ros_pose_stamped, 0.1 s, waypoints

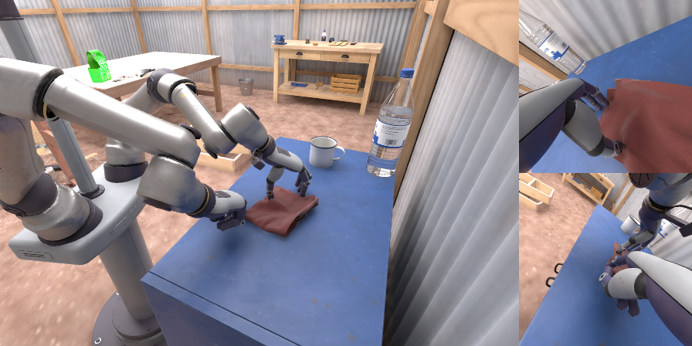R 520 -221 8, 2 3 -100, 55 84 4, 0, tips 36 86 104, 29 125 133, 6 27 83, -11 25 77. L 658 -67 17, -2 5 -100, -94 -35 1, 73, tips 16 -7 137, 27 -96 138, 5 -96 138, -16 -97 134. Camera 658 -655 463, -11 83 -54, 99 12 -2
right_pose: {position: {x: 0.5201, y: -0.2207, z: 0.0081}, orientation: {x: 0.285, y: 0.958, z: 0.017, w: 0.007}}
right_gripper: {position: 0.0000}
right_thumb: {thumb_x: 0.0363, thumb_y: 0.0857, thumb_z: 0.1041}
right_index: {index_x: 0.0294, index_y: 0.1246, index_z: 0.1327}
right_middle: {middle_x: 0.0055, middle_y: 0.0274, middle_z: 0.0834}
right_ring: {ring_x: -0.0106, ring_y: 0.0246, ring_z: 0.0770}
left_pose: {position: {x: 0.6578, y: -0.0667, z: 0.0172}, orientation: {x: -0.822, y: 0.569, z: 0.023, w: 0.012}}
left_gripper: {position: 0.0728}
left_thumb: {thumb_x: 0.0165, thumb_y: -0.0067, thumb_z: 0.1367}
left_index: {index_x: 0.0266, index_y: -0.0959, index_z: 0.1382}
left_middle: {middle_x: 0.0055, middle_y: -0.0961, middle_z: 0.1381}
left_ring: {ring_x: -0.0159, ring_y: -0.0968, ring_z: 0.1337}

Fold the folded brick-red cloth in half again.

right_pose: {position: {x: 0.5200, y: -0.2208, z: 0.0053}, orientation: {x: 0.284, y: 0.959, z: 0.007, w: 0.005}}
right_thumb: {thumb_x: 0.0362, thumb_y: 0.0856, thumb_z: 0.1041}
right_index: {index_x: 0.0294, index_y: 0.1236, index_z: 0.1327}
right_middle: {middle_x: 0.0055, middle_y: 0.0272, middle_z: 0.0834}
right_ring: {ring_x: -0.0105, ring_y: 0.0248, ring_z: 0.0767}
left_pose: {position: {x: 0.6559, y: -0.0670, z: 0.0132}, orientation: {x: -0.822, y: 0.569, z: 0.027, w: 0.010}}
left_gripper: {position: 0.0790}
left_thumb: {thumb_x: 0.0165, thumb_y: -0.0027, thumb_z: 0.1372}
left_index: {index_x: 0.0271, index_y: -0.1018, index_z: 0.1381}
left_middle: {middle_x: 0.0055, middle_y: -0.1010, middle_z: 0.1376}
left_ring: {ring_x: -0.0164, ring_y: -0.1012, ring_z: 0.1337}
